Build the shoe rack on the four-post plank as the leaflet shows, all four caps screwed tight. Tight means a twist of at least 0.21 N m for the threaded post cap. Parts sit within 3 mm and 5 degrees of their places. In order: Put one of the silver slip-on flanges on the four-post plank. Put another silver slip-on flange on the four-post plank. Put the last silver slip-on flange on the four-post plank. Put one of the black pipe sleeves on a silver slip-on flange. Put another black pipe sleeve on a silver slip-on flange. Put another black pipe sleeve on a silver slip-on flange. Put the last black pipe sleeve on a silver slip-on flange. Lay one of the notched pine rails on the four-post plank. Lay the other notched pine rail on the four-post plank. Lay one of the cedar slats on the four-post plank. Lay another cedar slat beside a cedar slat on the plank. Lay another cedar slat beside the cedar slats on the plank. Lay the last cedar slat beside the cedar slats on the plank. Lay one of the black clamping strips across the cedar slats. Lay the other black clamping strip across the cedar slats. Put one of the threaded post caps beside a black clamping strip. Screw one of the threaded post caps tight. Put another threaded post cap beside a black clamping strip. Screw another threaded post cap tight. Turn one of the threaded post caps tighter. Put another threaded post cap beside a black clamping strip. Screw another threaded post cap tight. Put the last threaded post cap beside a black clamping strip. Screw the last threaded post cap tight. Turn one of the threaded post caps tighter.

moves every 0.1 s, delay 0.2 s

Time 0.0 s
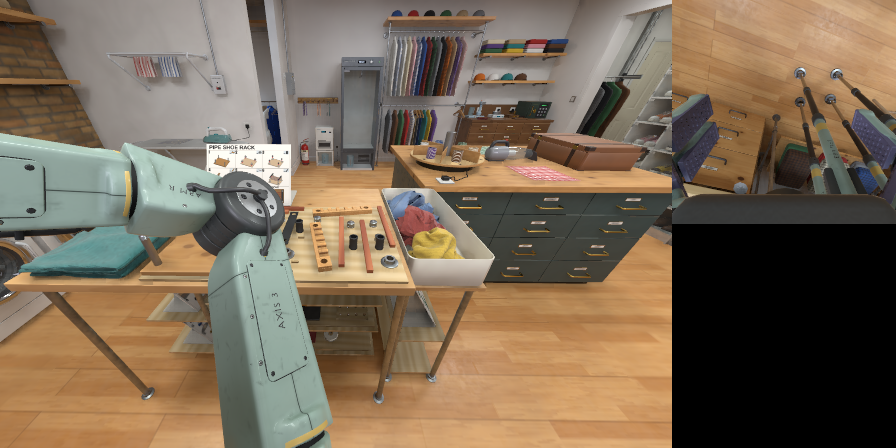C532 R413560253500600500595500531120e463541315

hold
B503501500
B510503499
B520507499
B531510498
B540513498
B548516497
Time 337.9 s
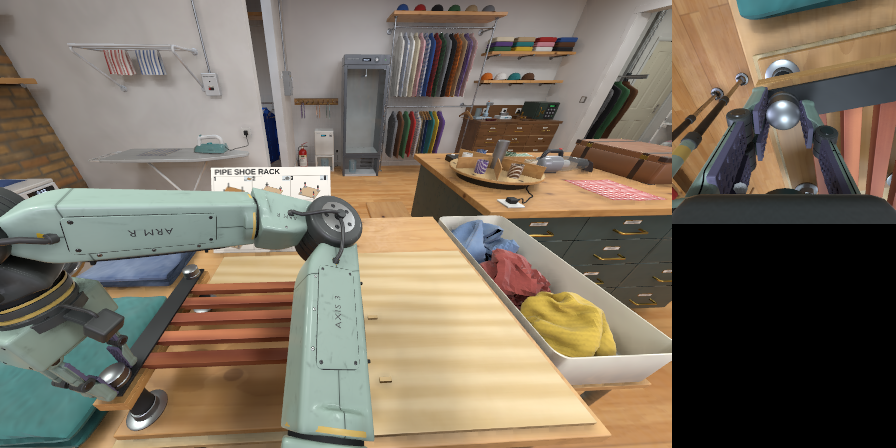C532 R415590289500600500526500597030e493553327

R500500500500557500500e501496498
R500500499500559500500e498503502
R500500499500558500500e499500500
R500500499500556500500e499499499
R499500499500557500500e498502501
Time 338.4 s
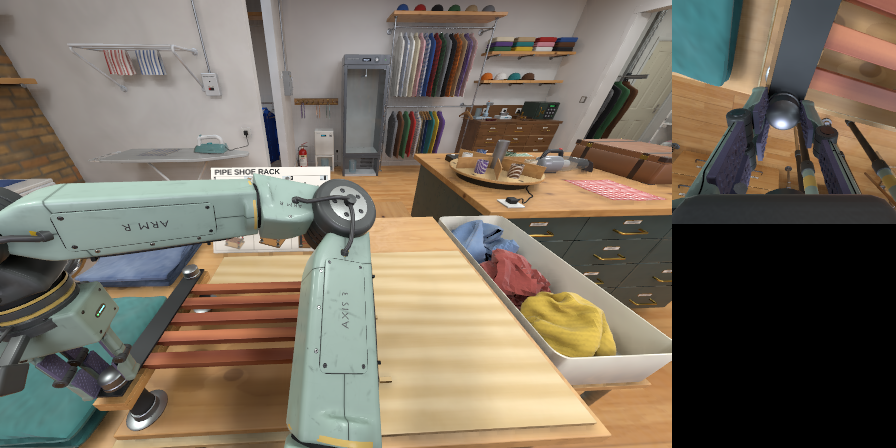C532 R415590289500600500598500520030e497546323

R499500499500559500500e498502501
R499500499500558500500e500498499
R499500499500557500500e500498499
R499500499500558500500e500501501
R499500500500558500500e499503502
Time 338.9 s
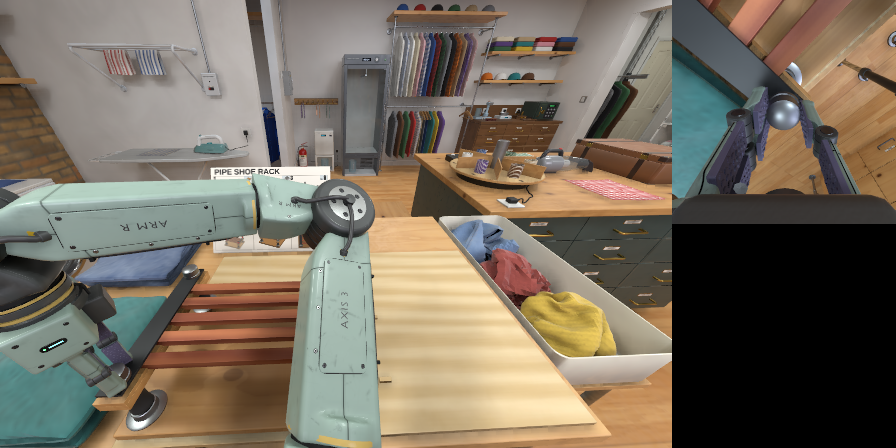C532 R415590288500600500565500424030e497546323

R499500500500557500500e499504502
R499500500500559500500e501500500
R499500500500557500500e501498499
R499500500500558500500e501499500
R499500500500558500500e499503502
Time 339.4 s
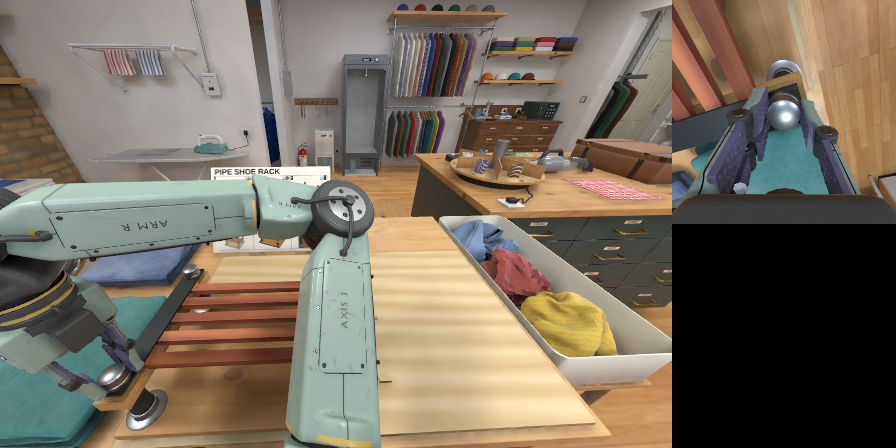C532 R415590288500600500462500407030e496546323

R499500500500557500500e501500500
R499500500500558500500e501498499
R500500500500559500500e501500500
R500500500500558500500e503494497
R500500500500558500500e503494497
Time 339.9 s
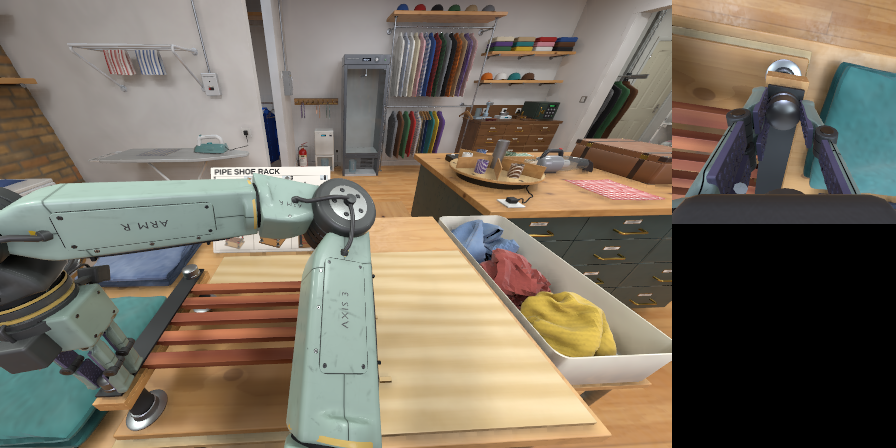C532 R415590289500600500400500491030e497546323

R500500500500553500500e504489494
R500500500500534500500
R500500500500512500500
hold
hold
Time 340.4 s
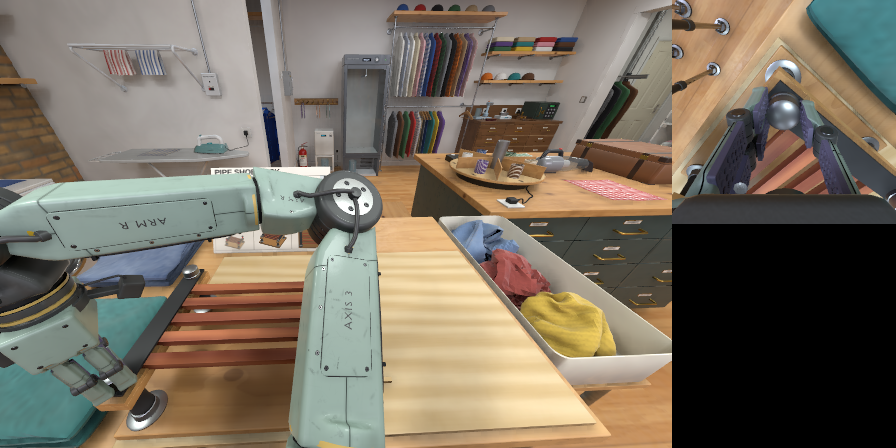C532 R415591289500600500434500575030e499542321

R500500500500500500515
R500500500500500500511
hold
hold
R500500500500496500500
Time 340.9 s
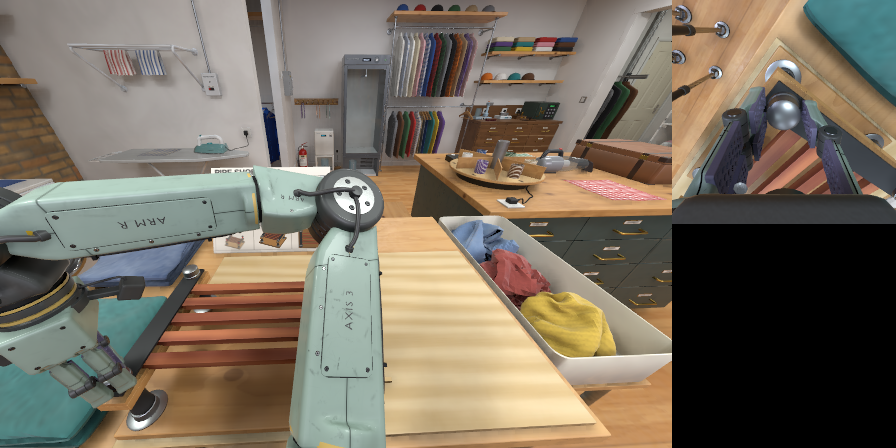C532 R415591289500600500435500576039e499542321

R500499500500475500500e494515508
R500499500500453500500
R500500500500444500500e485531515
R500501500500441500500
R500501500501441500500e491515506
